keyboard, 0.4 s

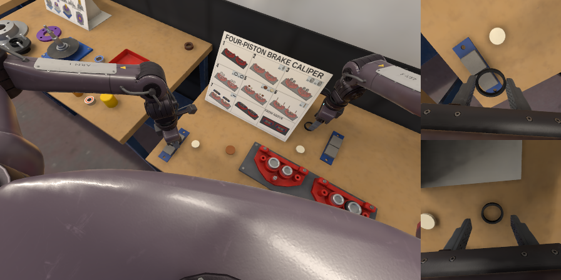R 448 645 393, 0 100 0, 54 0 84, 66. L -136 600 287, 0 100 0, 33 0 -94, 50. Base. Camera 697, 0 90 43, 100 0 0

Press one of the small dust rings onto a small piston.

R> d1 f33 w3 x30 L> x8
